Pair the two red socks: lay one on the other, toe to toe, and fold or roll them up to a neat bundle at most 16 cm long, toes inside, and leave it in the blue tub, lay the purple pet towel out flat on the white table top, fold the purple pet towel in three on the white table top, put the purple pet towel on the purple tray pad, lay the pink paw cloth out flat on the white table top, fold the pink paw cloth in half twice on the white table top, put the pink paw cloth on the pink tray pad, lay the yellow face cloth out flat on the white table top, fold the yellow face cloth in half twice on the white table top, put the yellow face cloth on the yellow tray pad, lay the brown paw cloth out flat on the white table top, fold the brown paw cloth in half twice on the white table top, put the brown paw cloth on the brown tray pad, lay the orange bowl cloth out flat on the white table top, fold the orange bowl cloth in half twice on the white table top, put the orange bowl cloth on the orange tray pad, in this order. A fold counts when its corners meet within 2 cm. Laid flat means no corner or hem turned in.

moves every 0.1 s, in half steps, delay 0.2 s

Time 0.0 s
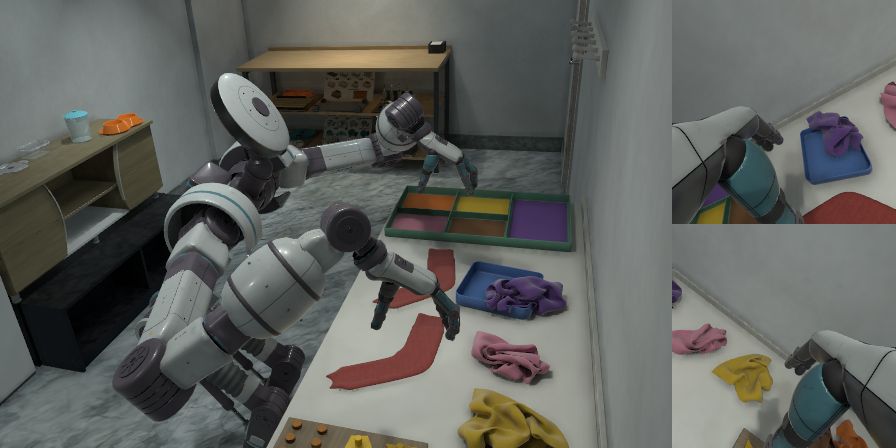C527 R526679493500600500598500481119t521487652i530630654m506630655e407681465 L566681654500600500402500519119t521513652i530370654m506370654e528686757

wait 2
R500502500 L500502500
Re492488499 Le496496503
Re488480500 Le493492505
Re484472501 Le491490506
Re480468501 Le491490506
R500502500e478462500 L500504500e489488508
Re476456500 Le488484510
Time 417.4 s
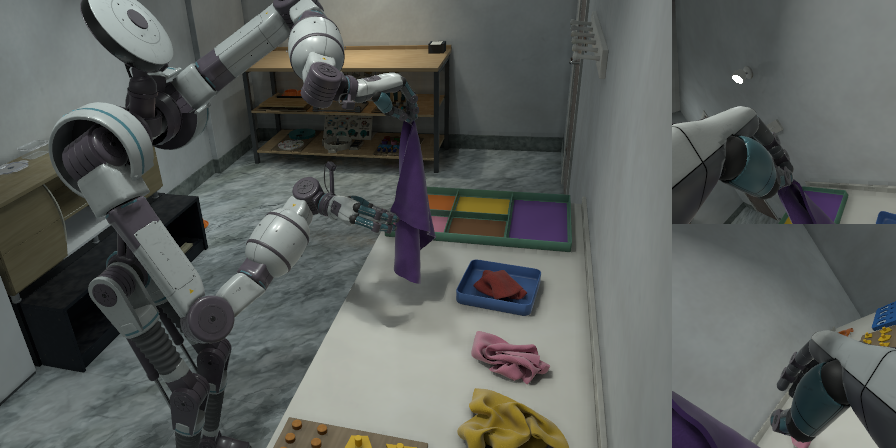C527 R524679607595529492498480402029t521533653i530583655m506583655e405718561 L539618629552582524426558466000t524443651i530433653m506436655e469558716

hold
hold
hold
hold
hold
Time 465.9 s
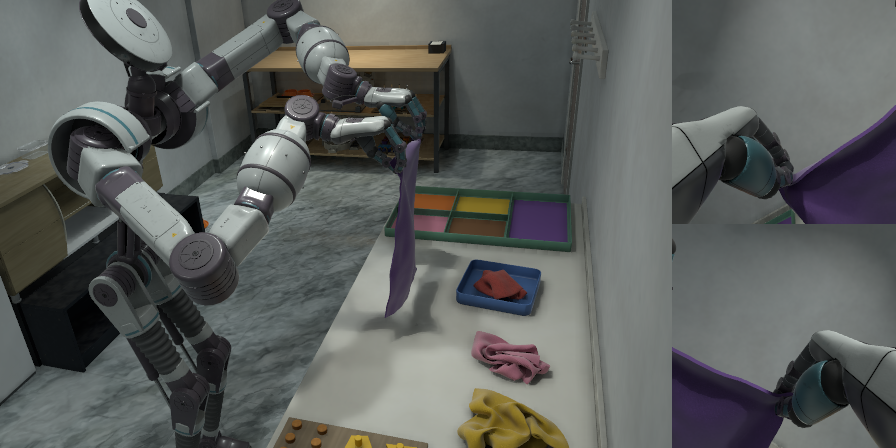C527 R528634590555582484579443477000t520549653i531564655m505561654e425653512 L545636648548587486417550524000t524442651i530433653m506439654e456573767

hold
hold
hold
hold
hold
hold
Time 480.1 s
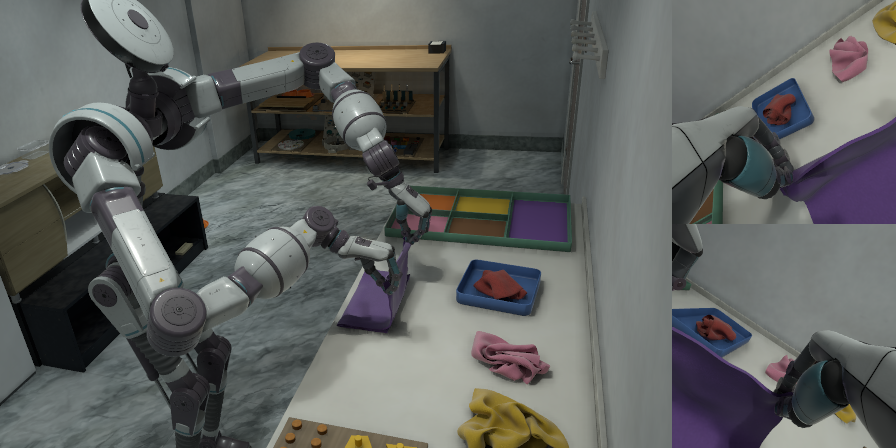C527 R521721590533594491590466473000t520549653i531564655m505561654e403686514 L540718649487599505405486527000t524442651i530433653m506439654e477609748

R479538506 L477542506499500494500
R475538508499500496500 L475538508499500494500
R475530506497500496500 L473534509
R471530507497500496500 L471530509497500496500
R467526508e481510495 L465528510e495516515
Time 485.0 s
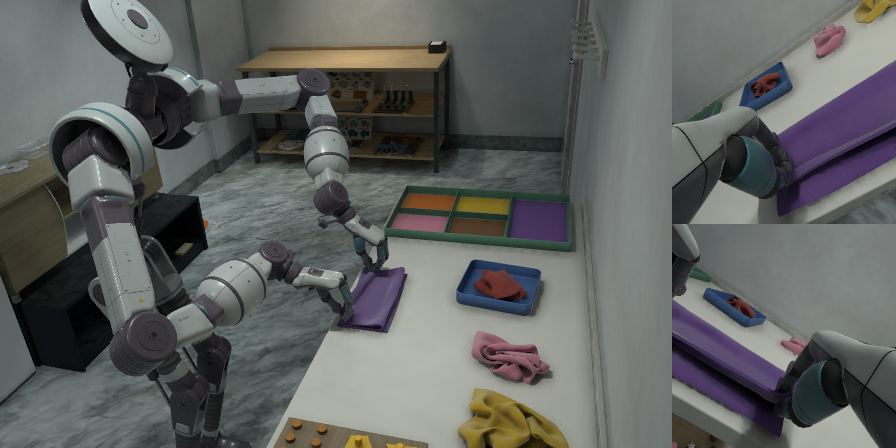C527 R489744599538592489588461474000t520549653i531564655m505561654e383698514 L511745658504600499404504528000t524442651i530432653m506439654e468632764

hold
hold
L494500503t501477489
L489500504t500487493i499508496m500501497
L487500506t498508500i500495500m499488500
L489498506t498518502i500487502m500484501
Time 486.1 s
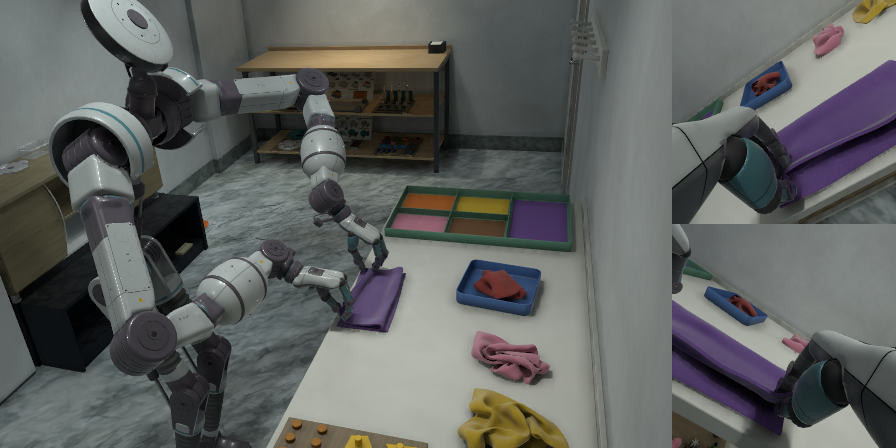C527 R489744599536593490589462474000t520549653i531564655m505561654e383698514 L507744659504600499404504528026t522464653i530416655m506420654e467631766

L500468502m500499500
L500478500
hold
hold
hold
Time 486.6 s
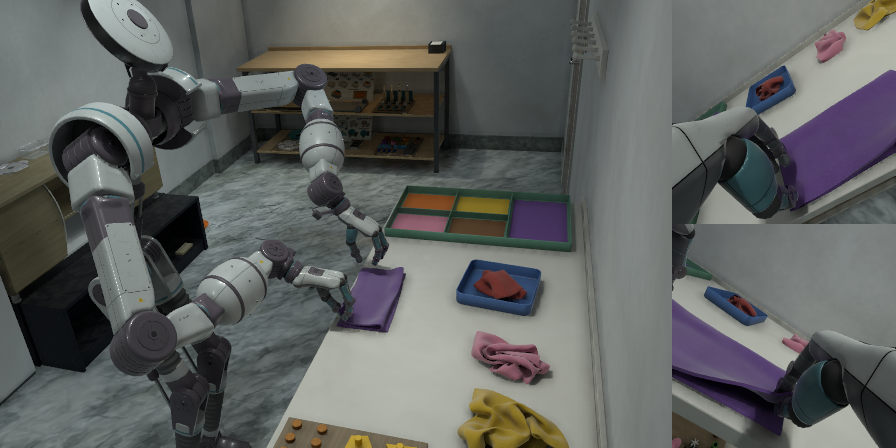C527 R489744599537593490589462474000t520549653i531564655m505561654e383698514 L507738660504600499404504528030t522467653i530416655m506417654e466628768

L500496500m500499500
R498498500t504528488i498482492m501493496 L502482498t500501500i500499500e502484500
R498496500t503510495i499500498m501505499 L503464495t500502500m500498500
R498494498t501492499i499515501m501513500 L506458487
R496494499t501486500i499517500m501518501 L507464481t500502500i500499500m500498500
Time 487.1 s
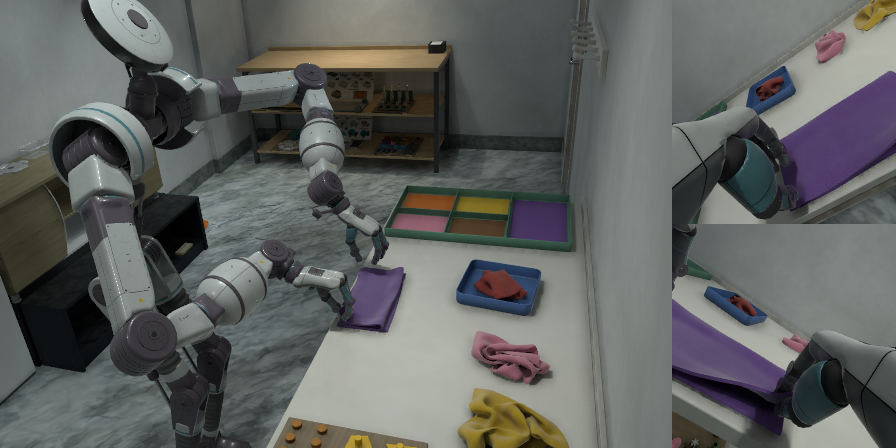C527 R489744599536593490589462474000t520549653i532564655m505561654e383698514 L507735659504600499404504528031t521468653i530416655m506416654e466625768

R494492499t501483501i498516499m500518501 L508472476i500498500e513480483
R492490499t500497501i499500499m500503501 L508478476t500502500
R491484497t500501500i500497499m500499500 L508484478i500498500m500498500
R489478496t500499500i501500500m500501500 L505492483t500502500
R487470496t500494500i500506500m500506500 L504496487t500502500i500498500m500498500
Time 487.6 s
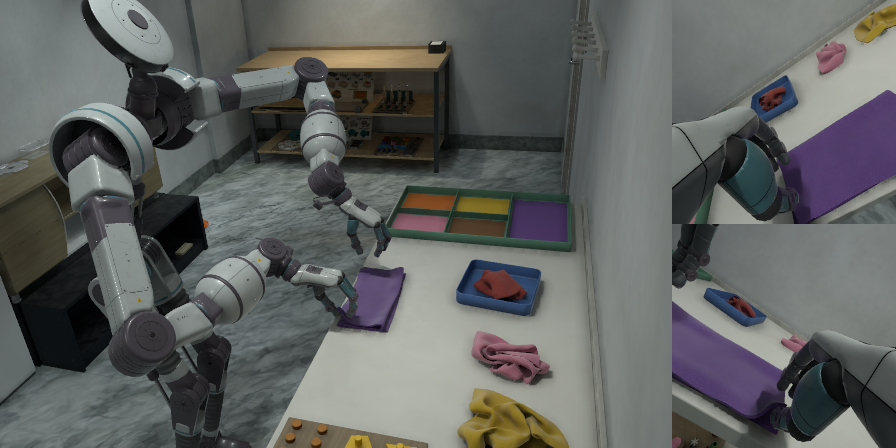C527 R488741599537593490589462474023t521536653i529580655m506579655e382697512 L509727654504600499404504528036t521470653i530414655m506414654e469622765

R489462498t500498500i500502500m500502500e504484489 L503500491
R496454499t500498500i500502500m500502500 L503502495
R500452498t500499500i500502500m500501500 L504502497
R504460501t500494500i500506500m500506500
R509468503t500494500i500506500m500506500
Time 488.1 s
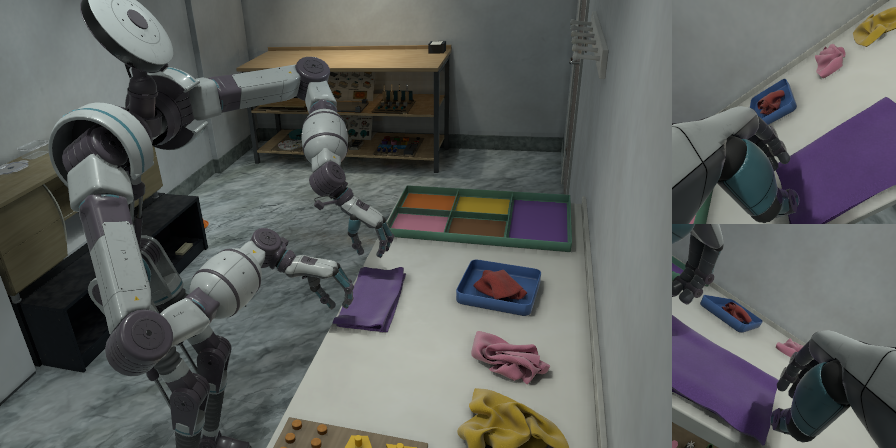C527 R485732598537592490589462474027t521534653i530582654m506582655e383694510 L510727652504600500404504528040t521472653i530412655m506412654e470622763

R507482503
hold
hold
hold
hold
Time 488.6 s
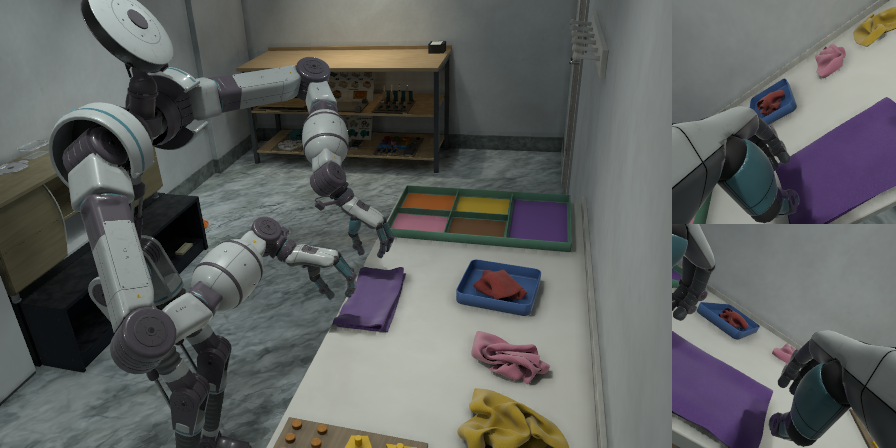C527 R487726598536593490589462474040t521528653i530588654m506588655e385693510 L510727652504600500404504528040t521472653i530412655m506412654e470622763

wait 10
R506504501501500504500m500499500 L502506502t500499500i500501500m500501500
R514510502501500508500t500501500i500499500m500498500e519494503 L507514505i500502500m500502500
R525516504504500511500t500503500m500499500 L510524508t501496500i500503500m500501500
R531522505504500513500t501508499i500497499m500498499 L514528512t500499500i500502500m500501500
R534526506505500515500t500502500i500498500m500499500 L516532511t500499500i500502500e500512498
R531530505505500517500t500503500i500498500m500498500 L514534510t500493499i500506499m500503499
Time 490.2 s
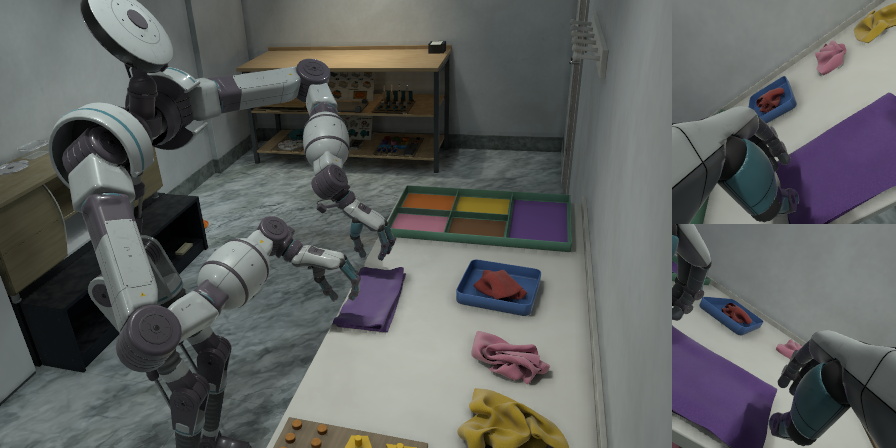C527 R491730599529595492591470473036t521531653i530587654m506587654e389693512 L512731653504600500404504528035t521469653i530414655m506413654e470624763

R529532501505500517500t500509498i500494499m500496499 L511536506t500500501i500502500m500501500
R525536502505500517500t500500501i500499500m500498500 L511538502t500499500i500501500
R524536500505500515500t500499500 L512534500t501492498i500506498m500504499e506518489
R522538500504500513500t500501500i500500501m500499500 L510534498t500499500i500499500m500501500
R516538499504498511500t500498500i500500501m500499500e512500508 L508532497t500498500i500501500
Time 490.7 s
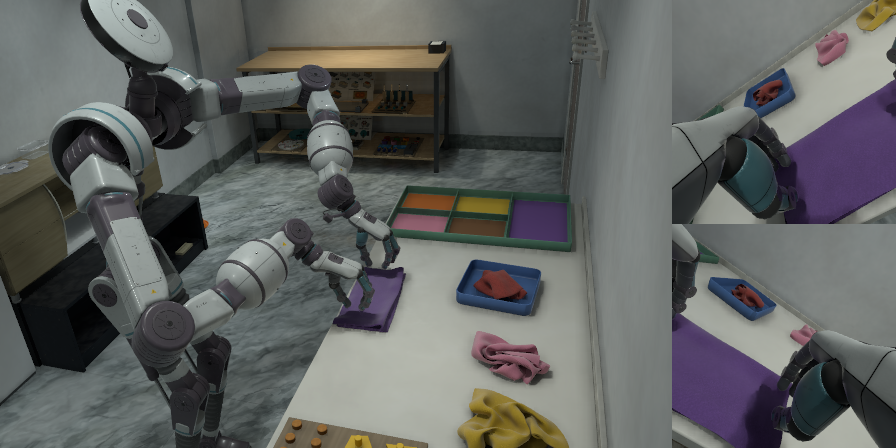C527 R497738600515599495595484472027t522536653i530583654m506583654e394694516 L515739655503600500404503528031t521468653i530417655m506415654e470628762

R510534498504500510500 L504530499t499505501i500496501m500500501
R504528499 L500526500
R500524500 L498524500
R500510500
Rt500498501 L500506500
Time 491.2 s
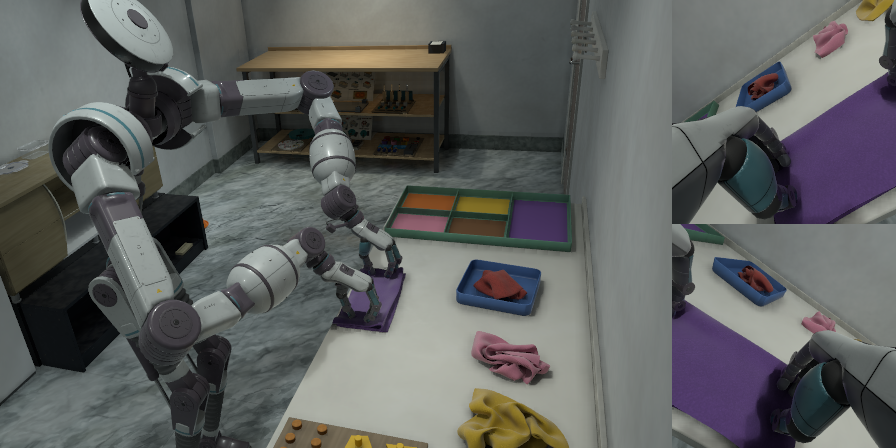C527 R500747600507600498596493472029t521534653i530584655m506583654e397695518 L517748654504600500404504528029t521467653i530418654m506417654e471633759

Rm500501501
Ri500499500 Lt500501501i500499501
Li500498501
R498504500t500497500i500499499 L496504501t500501501m500499500
R494504501 L494506503
R490504504 L490506504t500502500
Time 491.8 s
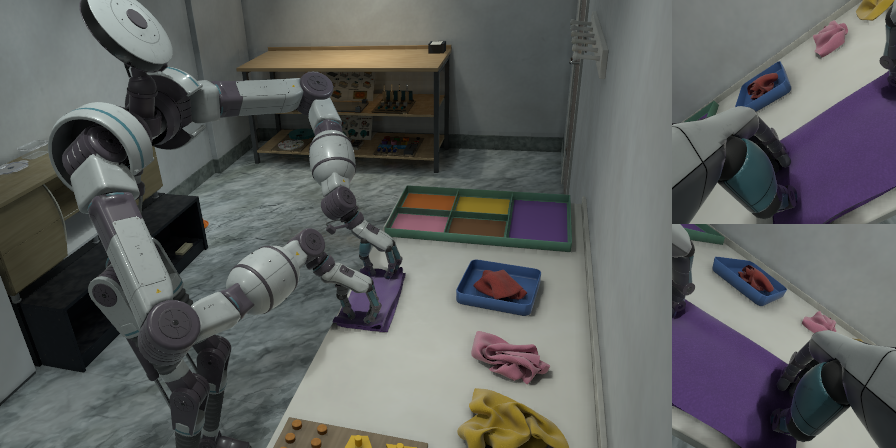C527 R499747600507600498596492472029t521534653i530583655m506583655e396695518 L517748654504600500404504528029t521466653i530418655m506417654e471633759

R487504504t500496501 L485506505t500503500
R483504505 L479506508t500504500m500501500e497500507
R481504505t500496501m499501500 L477506508t500505501
R479504506t500496501i500500501 L475506508
R479504506t500495501 L475506508t500505501m500502500
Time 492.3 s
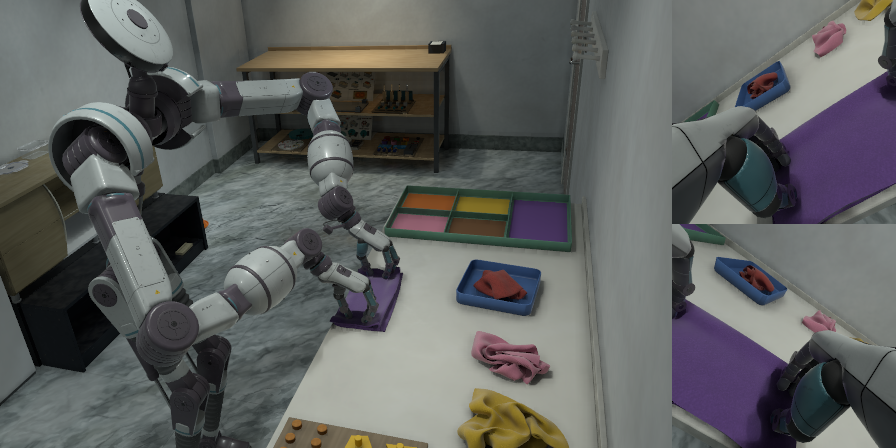C527 R497747601507600498596492472029t521534653i530583654m506583655e395696518 L513748655504600499404504528029t521465653i530416655m506416654e470634761

R481504505m500501500e493498493 L477506508t500505501i501500499
R482504503i500501500 L479506506
R484504503t500495501 L481506505t500506501
R487504504 L485506505
R490504504t500494501 L489506504i500500501
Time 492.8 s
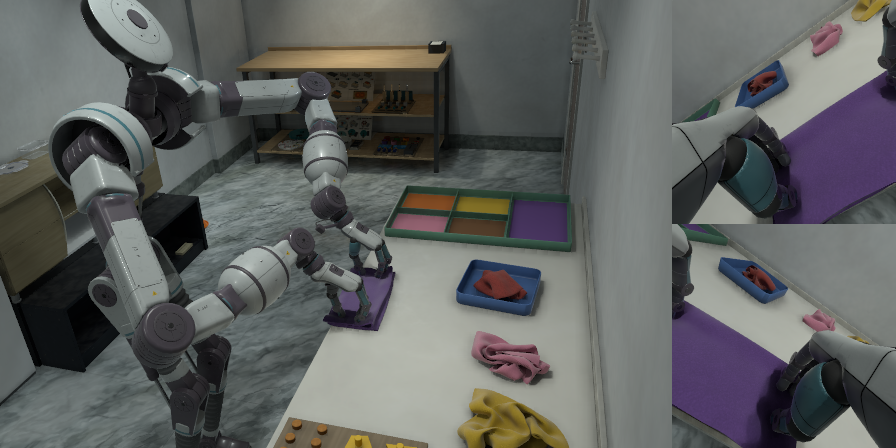C527 R492747602507600498596492472029t521534653i530583655m505584654e393696517 L508748657504600499404504528029t521466653i530416654m506417654e468635763

Rm501500500
L496506503
Li499500500
hold
R498498500t500493500i500502500m500502500 L496500503t500507501i499498500m500499500
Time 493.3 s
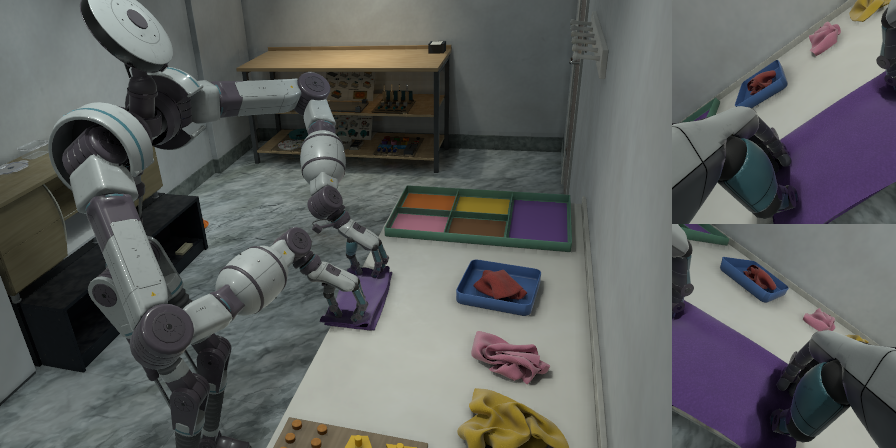C527 R490747603507600498596492472030t522533653i530583655m506583654e393696517 L507748657504600499404504528030t522467653i530417655m506417654e468635764

R498486500 L496488503i500498500e500488502
R498476500499500496500t500491500i499504500m499504500 L496478503499500496500t500508500i500496500m500496500
R494468503498500490500i500503500 L494470501496500490500i500496500m500496500
R483468505495500483500t500498500i500503500m500503500 L483470505495500483500t500501499
R471472509492500475500t500502500 L473470509494500475500t500498500i500498500m500497500e477518530
R461478511491500471500t500501500i500503500m500503500e470508493 L464476512491500469500t500499500i500497500m500497500
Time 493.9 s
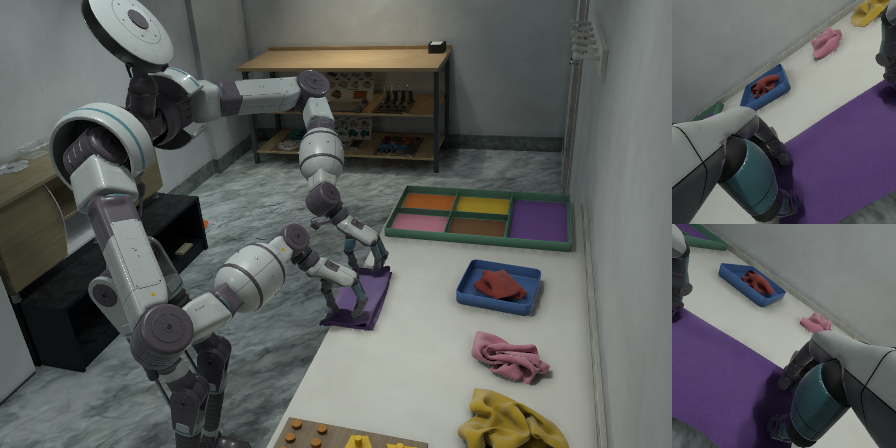C527 R490742603512599497595488472043t521524653i530587655m505587654e391696516 L506743657508600498404509528042t521475654i529413655m506413654e466634767

R456484514491500469500 L455484512490500465500m500497500
R454492514491500469500t500498500i500503500m500503500 L454492514490500465500t500502500i500497500m500497500
R452504514491500469500i500502500m500502500 L453504512490500467500e473550519
R450514515488500468500t500498500i500503500m500503500 L454514514490500467500t500503500i500498500m500498500
R446526515490500467500e455528510 L449524513490500465500i500498500m500498500
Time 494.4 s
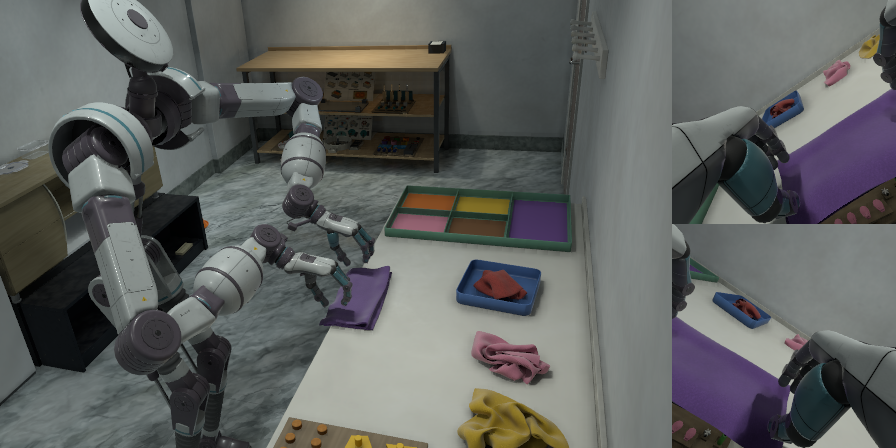C527 R480737606537592490588461474046t521525653i530591655m506591654e382700515 L497737660536593490411537526045t522475653i529409655m506409655e458644775

R450536515490500467500t500498500i500502500m500502500 L451534512490500465500t500502500i500498500m500498500
R459538511490500467500 L461540511490500465500t500502500i500498500m500498500e467582500
R475544508491500471500t500499500 L477546506491502469500t500501500i500499500m500499500
R492556503492500475500 L492558501491500473500
R510552498495500483500t500503500i500497500m500497500 L511552496495500481500t500497500i500503500m500504500
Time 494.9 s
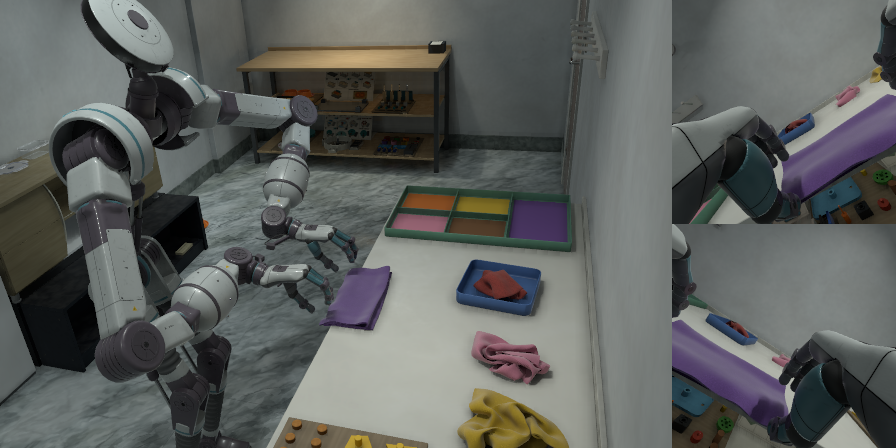C527 R470743609562576482573436478051t521522653i530594655m506594654e371707518 L487744663561577483426564522051t521477653i530406655m506406655e451662776

R525534492496500490500t500507499i500496499m500498499e510506508 L523532494498500488500t500492499i500504499m500502499
R532512488499500494500t500502500i500499500m500499500 L531508493499500494500t500498500i500501500m500501500
R531504491t500503500i500497500m500497500 L529504491t500497500i500503500m500503500
R519502495t500505499i500497500m500498500 L521502494t500495499i500504500m500503500
R510500498t501517497i500489498m500494499 L510500496t501482496i500512498m500506498
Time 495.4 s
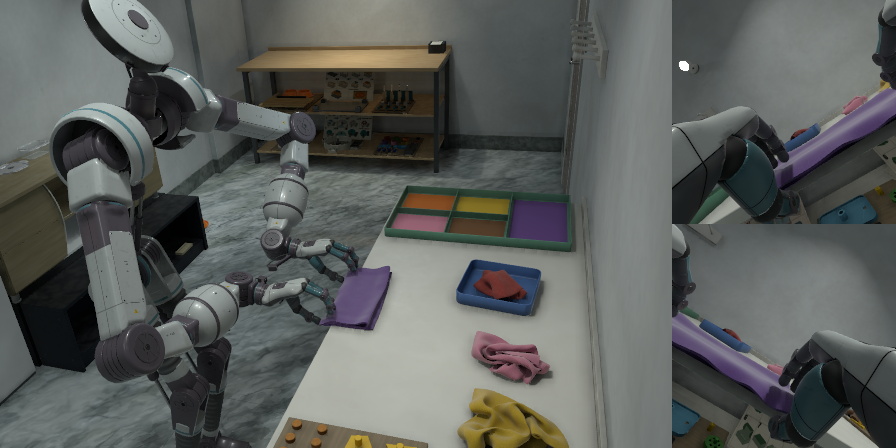C527 R475751607571568480565426481045t521526653i530591654m506592654e372709521 L492751662571568480435573519044t521473653i529409654m506408654e451669771

Rt500500501i500499500m500499500 Lt500501500i500501500m500501500
R500500500t500504500i500496500m500498500 Lt500505502
Rt499491502i500505501m500501501 Lt499510502
hold
Lt500501500
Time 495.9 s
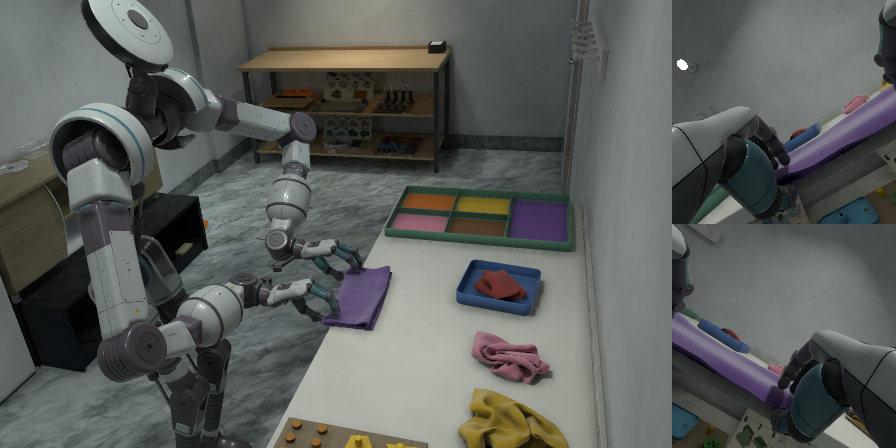C527 R477751607571568480565427481033t522533653i530585654m506588654e372709521 L493751661570568480435573519038t521471653i529413654m506412654e451669770

hold
hold
R502500500
R504502497 L504502499
R506502497 L508502499
R506502497 L508504497
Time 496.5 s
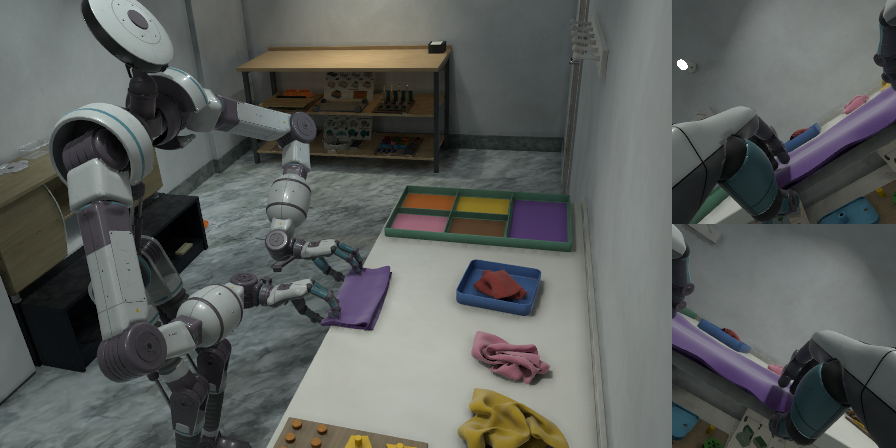C527 R477751607571568480565427481041t521528654i530588654m506589655e372709521 L494752661570568480435573519040t521473653i529412654m506412654e451669770

R508502499 L508502497e507496493
R508502499 L508502497
R508502499 L508500499
L506504499
R502500500
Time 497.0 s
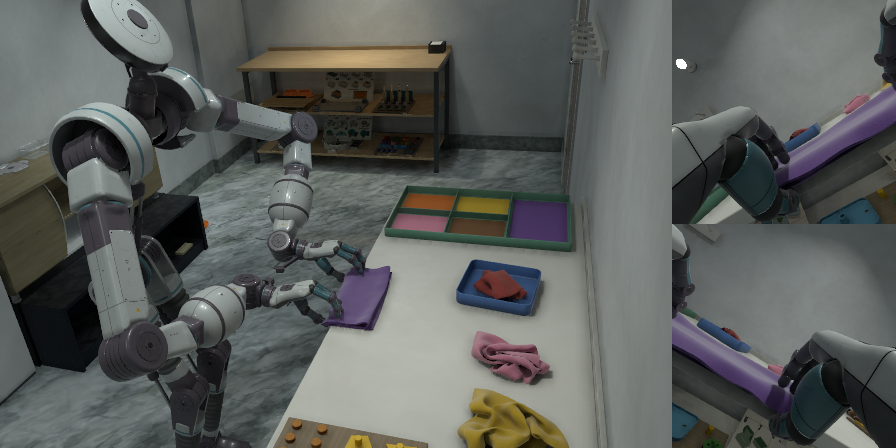C527 R479752606570568480565427481041t521528654i530588654m506589655e373708521 L496752660570568480435573519040t521473653i529412654m506412654e452668769

hold
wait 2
R500498500t501504500i500497500m500496500 L498498500t500496500i500503500m500503500
R498496500t501508499i500498500m500498500 L496496501t501493499m500502500
R496496501t502519496i500491498m500495498 L496496503t502481496i500511498m500506499
R494498501t503528492i500484496m500492497 L496496503t503471491i500518495m500509497
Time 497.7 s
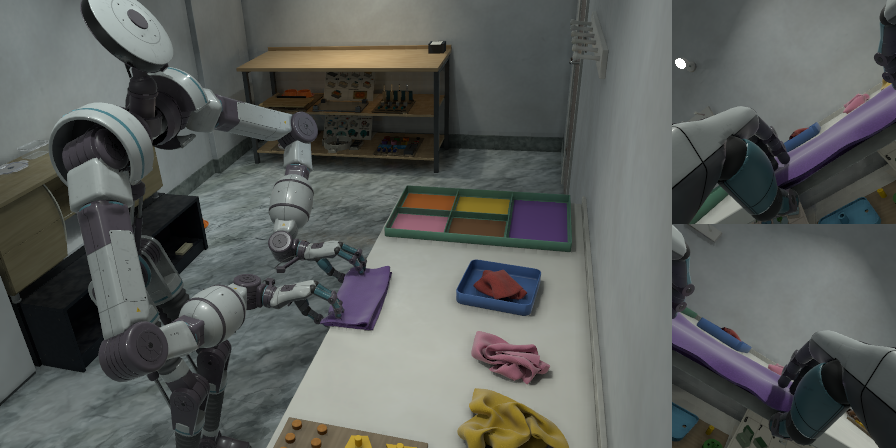C527 R479751606571568480565427481035t521531653i530587654m506586655e373708521 L496752660570568480435573519035t521470653i529414654m506413654e452668769

R494498501t503528490i500482495m500490497 L494496501t502472491i500518495m500510497
R494496501t502519493i500487496m500492498 L494498501i500515495m500509497
R496496501t501514495i499488497m500494499 L494498501i500513496m501507498
R496498503t501514495m500494499 L496498501t501485495i500514496m501507499
Rt501515494i499486496m501494499 L498498500t501484494
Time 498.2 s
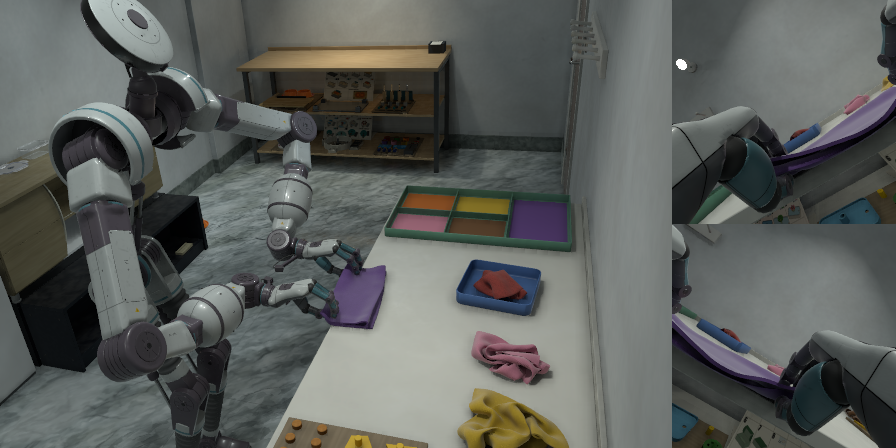C527 R478751606571568480565427481005t524552648i530576652m506578652e372708521 L495751661571568480435573519008t524451649i530423652m506421652e452668770

R498500500t501517493i500485495m501493498 Lt501483493i500516495m500507498
Ri500484495m501493498e506496497 Lt501482493i499517495m500508498
Rm500493498 L500500500
R500498500t502518493m500493498 Lt501481493i499517494m500508498
Ri500484495m500492498 Lt501480492i500518494m500509497
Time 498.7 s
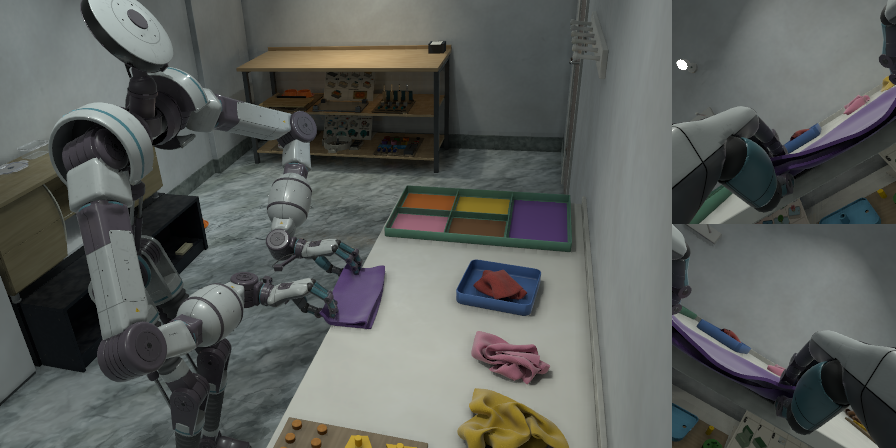C527 R477750607571568480565427481004t523552649i529576653m506576653e373708520 L494751661571568480435573519007t524451650i529424654m506424653e452668770

Rt502519492i500483494m500492497
Rt502520492i500482494 Lt501479492
Rm500492497 L500500500i499519493
hold
Rt502521491i500482493 Lt501478491m501509497
Ri500481493m501491496
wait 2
R504490497 L502492500
R510480496 L504480499
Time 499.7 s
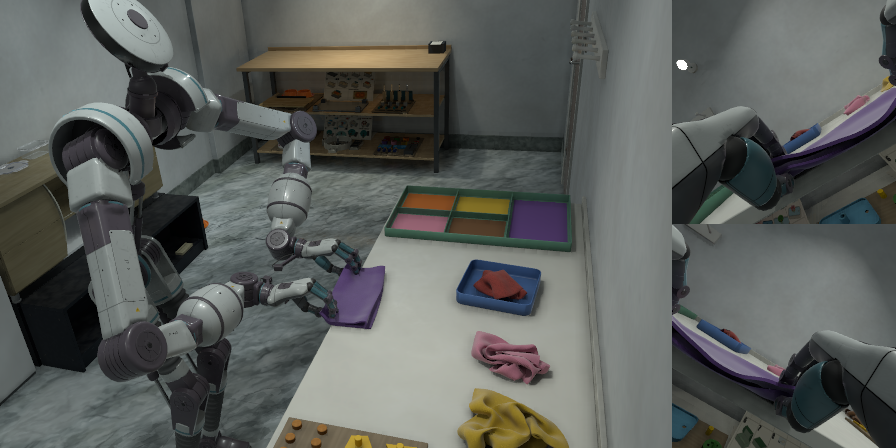C527 R477750607571568480565427481003t524552650i531575654m506575654e373708520 L494750661571568480435573519006t523451650i529424654m506425654e452668770

R517466493 L510466498i501520493e506478509
R523458492500500502500 L516458497500500502500m500509496
R531452491501500504500 L526452496501500504500
R533450490501500508500e526478487 L533450490501500506500e510460510
R536448488501500508500 L537450490501500508500
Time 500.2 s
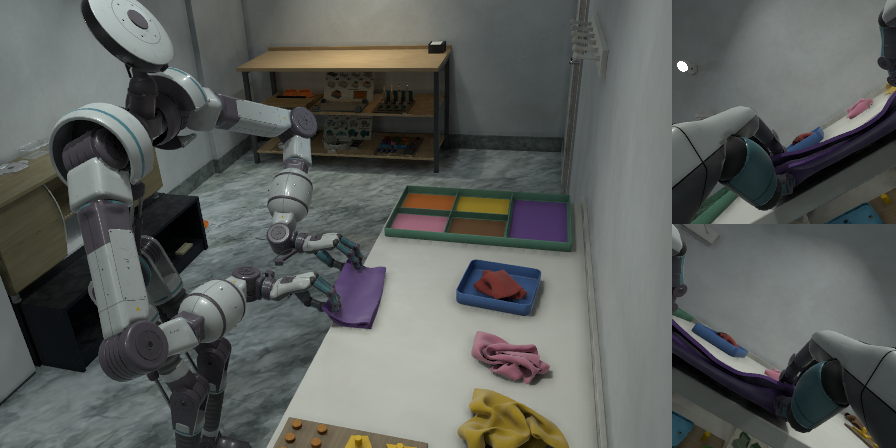C527 R481743605570569480566427481003t524552650i531575654m506574654e375705518 L497743660570569480434573519006t524451651i531425654m506425654e452663773

R541450489503500508500 L540450487503500508500t501477491
R541454489503500508500e531478491 L543452489504500510500e515458504
R541450489504500510500 L543450489502500510500
R542450487502500510500 L543450489502500510500i498520492m500510496
R544454486502500510500 L542454487504500510500e514460500
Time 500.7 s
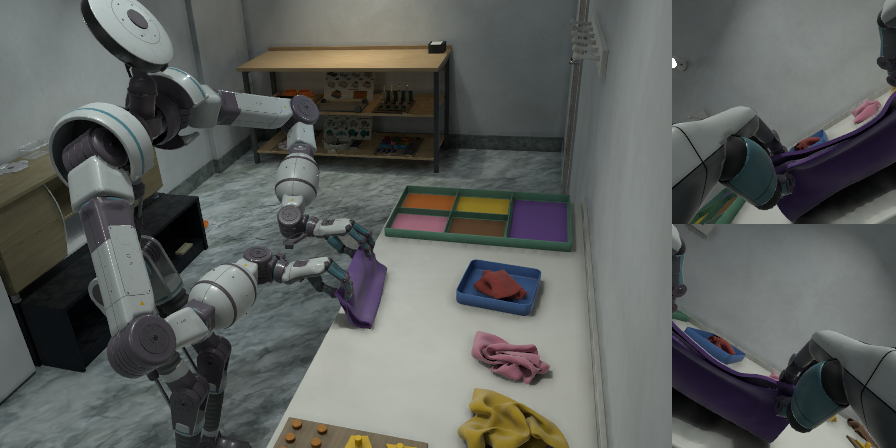C527 R491730602565574481571432479003t524552650i531575654m506574654e383699515 L507730657565574482429567521006t524451651i531425654m506425654e456652774

R545454488504500510500 L544454486504500510500
R544454486504500510500e537472492 L544452486502500510500
R542456487504500510500 L543454489502500510500e514458498
R542452487501500508500t501522491 L541452489503500508500
R541450489 L541452489
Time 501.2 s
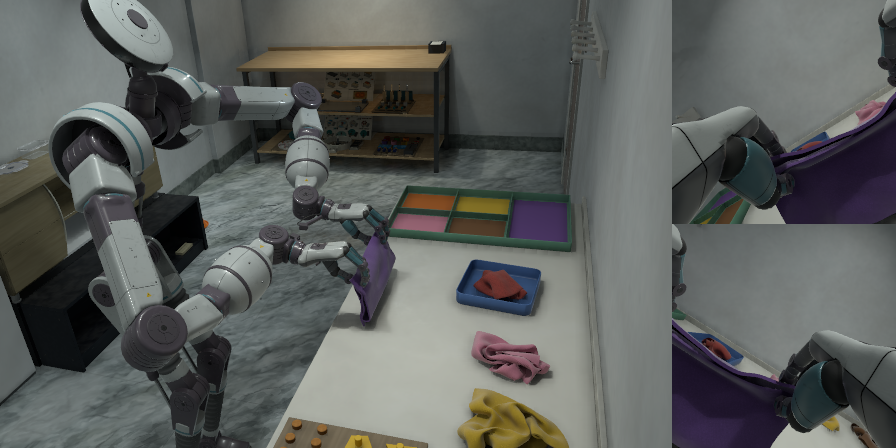C527 R502718599558580483577440477003t524552650i531575654m506574653e392693513 L518718654558580484423560522006t523451651i529424654m506426654e460642774

R538452487500500502500 L537454490500500502500e509468494
R534456488 L535454490
R531456489 L533454490
R523468492e520484497 L523470492
R517472495 L517474495
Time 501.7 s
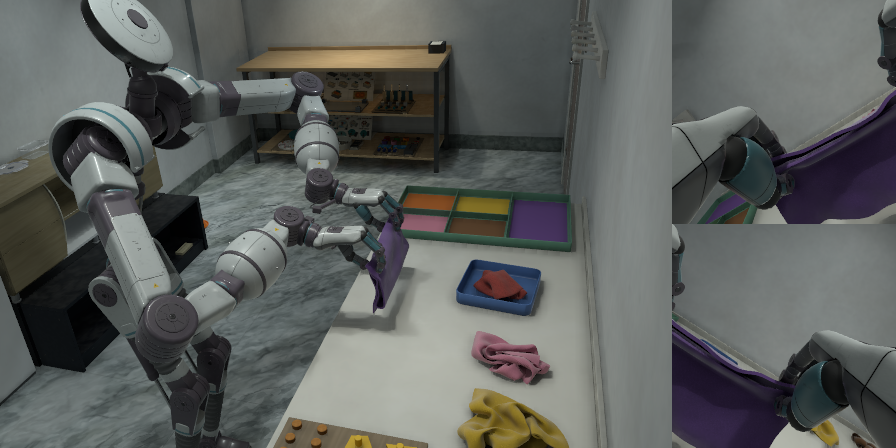C527 R512706596555582484578442477003t524552651i531575654m506574654e399687513 L528706651556582484422558523006t523451651i529425654m506426654e462634772

R510486498 L510484498
Le502490500
hold
hold
hold
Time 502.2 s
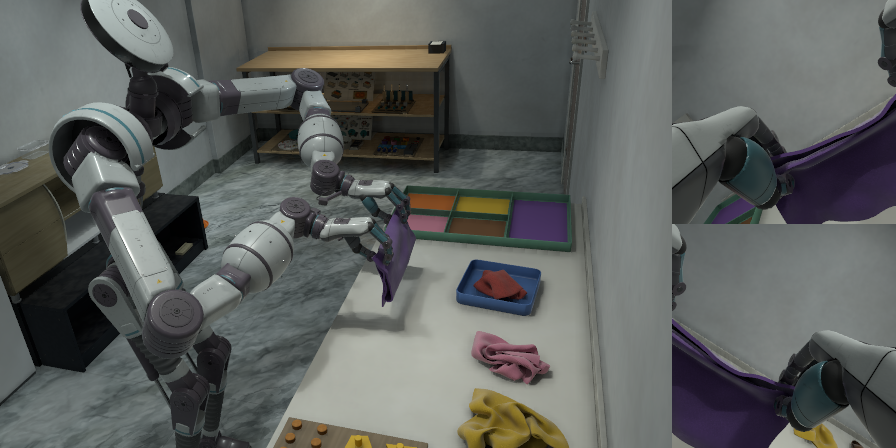C527 R516701595555582484578442477003t524552651i531575654m506574654e401686513 L531702650555582484421558523006t523451651i529425654m506426654e463632772

hold
hold
hold
hold
hold
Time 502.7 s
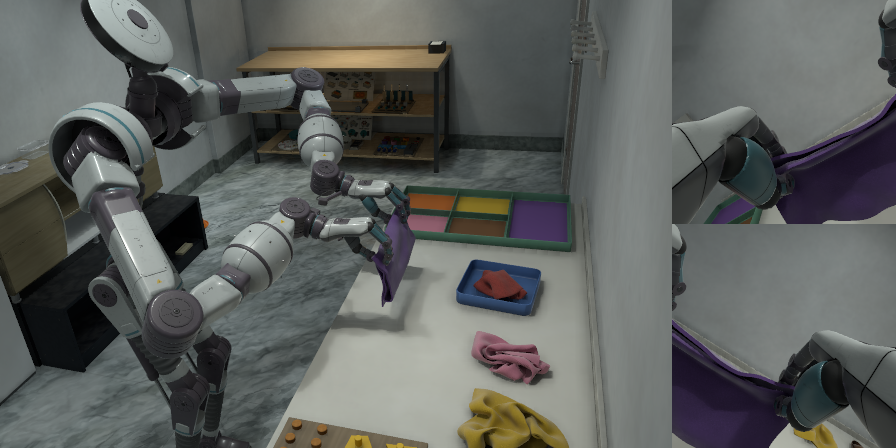C527 R516702595555582484578442477003t524552651i531575654m506574654e401686513 L531702650556582484422558523006t523451651i529425654m506426654e463632772

hold
hold
hold
hold
hold
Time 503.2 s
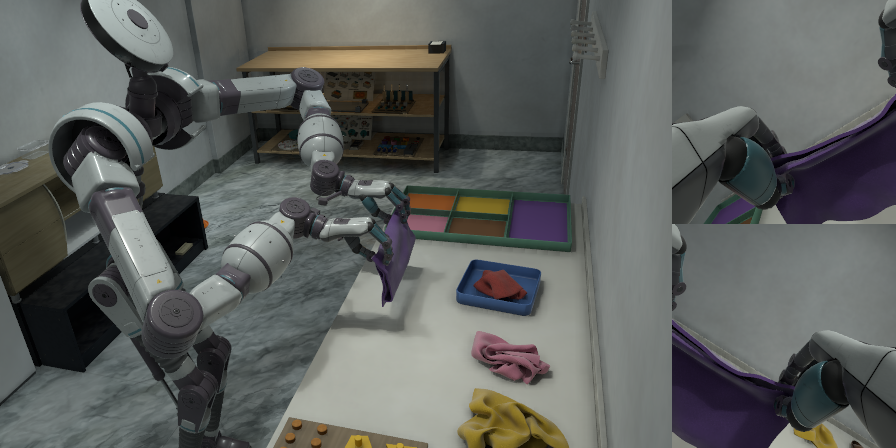C527 R516702595555582484578442477003t524552651i531575654m506574654e401686513 L531702650556582484422558523006t523451651i529425654m506426654e463632772

hold
B501502500
B502505500
B504508500
R500500502 B506511500
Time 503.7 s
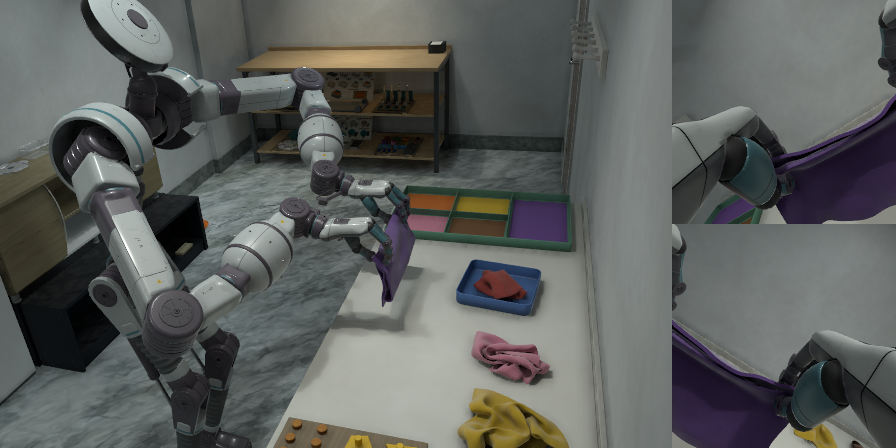C527 R516701595555582484578442477003t524552651i531575654m506574654e402686514 L532702650556582485422558523006t523451651i529425654m506426654e464632772

B508515500
B510518500
B511521500
B512523500
B514526500
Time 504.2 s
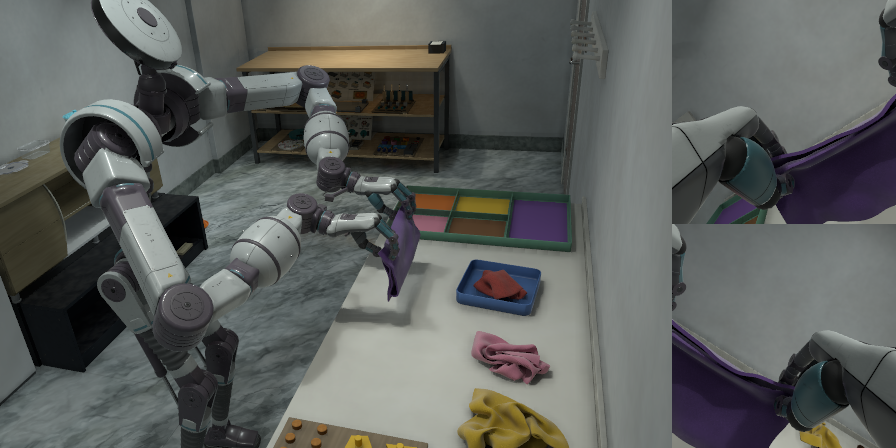C527 R522701603555582484578442477003t524552651i531575654m506574654e407686521 L537702658556582485422558523006t523451651i529425654m506426654e469632779

B515529500
B517531500
B518533500
B519535500
B519537500
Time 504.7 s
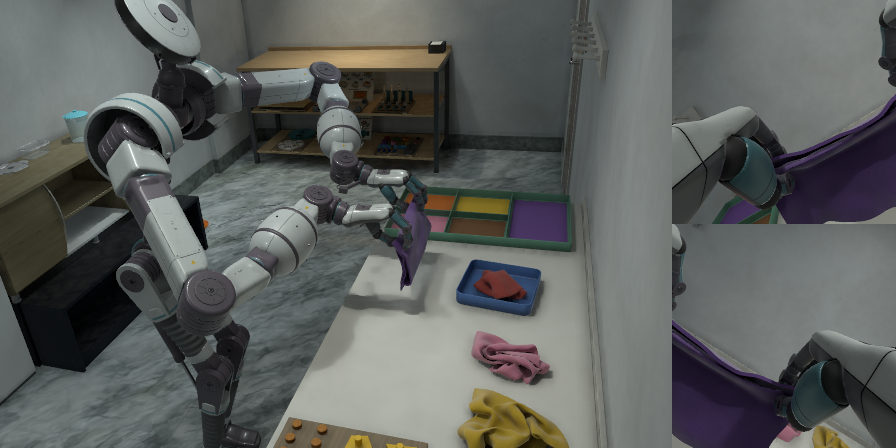C527 R533701616555582484578442477003t524552651i531575654m506574654e419686534 L548702671556582485422558523006t523451651i529425654m506426654e480632793

B520538500
B520539500
B521540500
B521541500
B522541500
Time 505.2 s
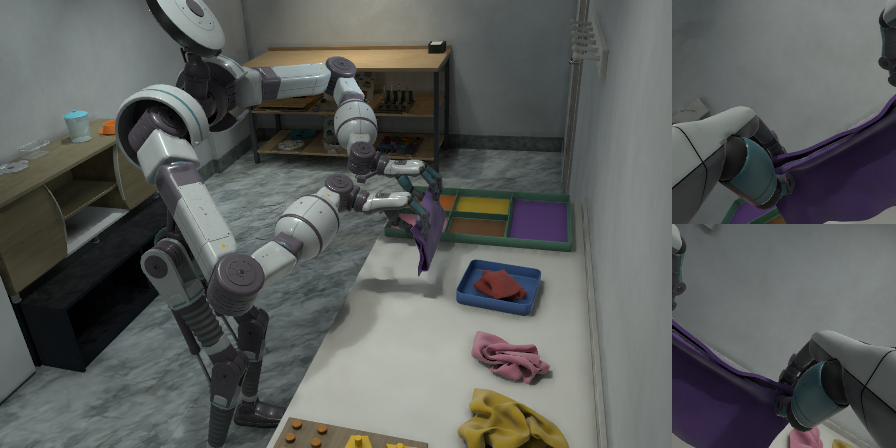C527 R547701634555582484578442477003t524552651i531575654m506574654e433686552 L563702689556582484422558523006t523451651i529425654m506426654e495632811

B522540500
L500500500 B521540500
B521540500
B520539500
B520537500
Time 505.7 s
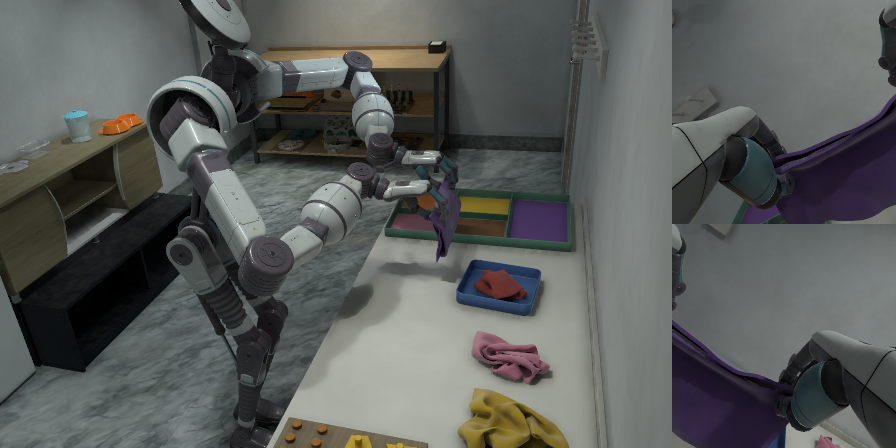C527 R562702653555582484578442477003t524552651i531575654m506574654e448686571 L578702708556582484422558523006t523451651i529425654m506426654e510632830

B519536500
B518535500
B517533500
B516530500
B515528500
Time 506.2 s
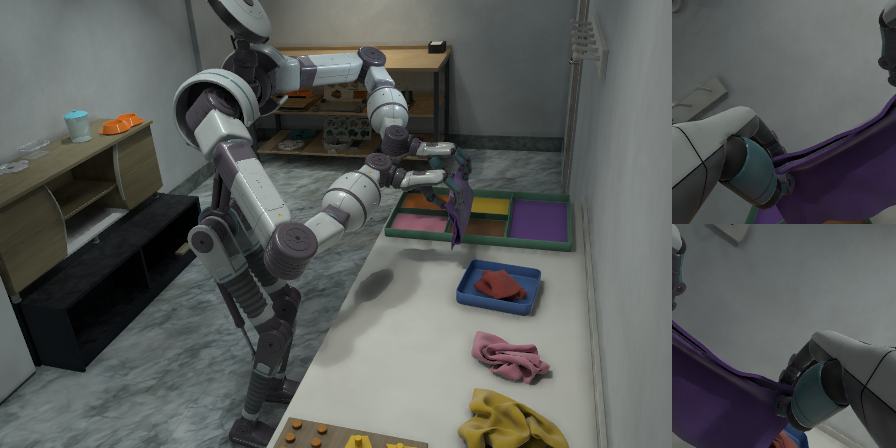C527 R576702670555582484578442477003t524552651i531575654m506574654e461686587 L591702724555582484422558523006t523451651i529425654m506426654e523632846

B514525500
B512523500
B510520500
B509517500
B507513500
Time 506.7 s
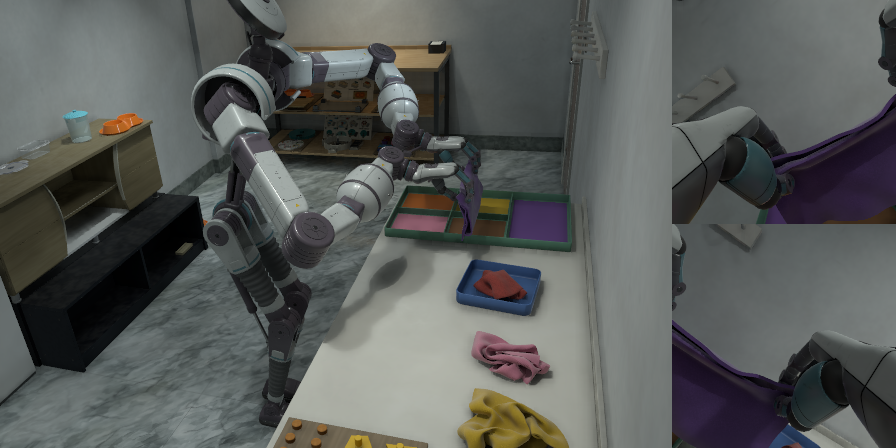C527 R585702681555582484578442477003t524552651i531575654m506574654e470686599 L601702736555582484421558523006t523451651i529425654m506426654e532632857

B505510500
B504507500
hold
hold
hold
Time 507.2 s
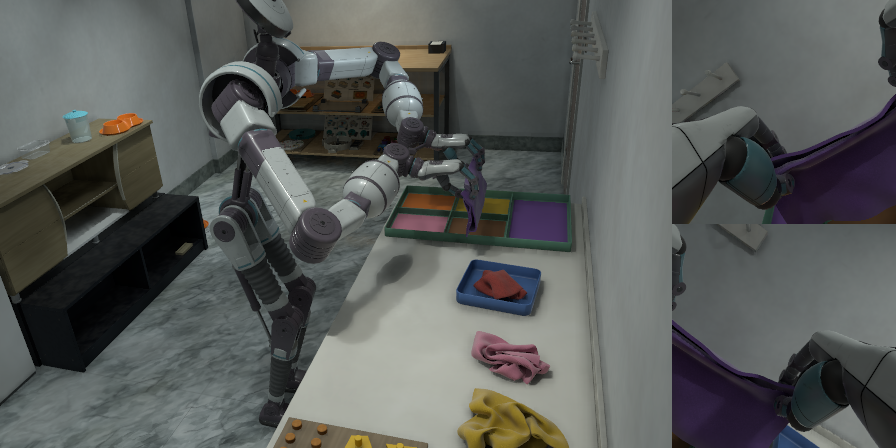C527 R588701685555582484578442477003t524552651i531575654m506574654e474686603 L604702740555582484422558523006t523451651i529425654m506426654e536632862

hold
hold
hold
hold
hold
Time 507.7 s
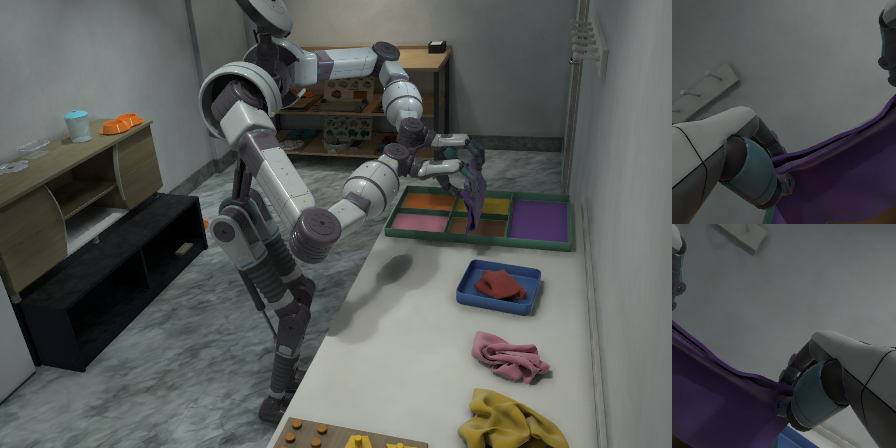C527 R588701685555582484578442477003t524552651i531575654m506574654e474686603 L604702740556582484422558523006t523451651i529425654m506426654e536632862

hold
R511500504 L511500504
R524500510 L526500510
R539500516 L542500517
R550500520500502502500 L552500519500500502500e497488505
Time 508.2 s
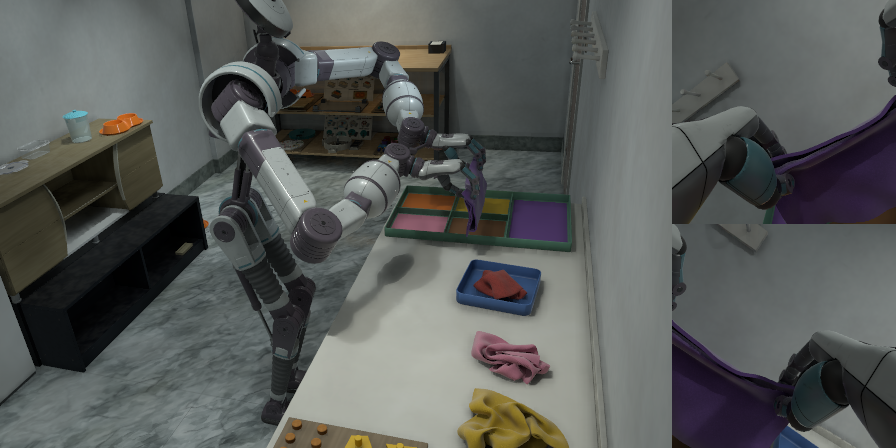C527 R590701686555582484578442477003t524552651i531575654m506574654e476686604 L606702741556582485422558523006t523451651i529425654m506426654e535632862

R557500523 L559500522500502502500
R561500522e544498533 L561498522
R560504520500500502500 L561504522e502492500
R562502520 L562500520500500502500
R562496520 L564498517
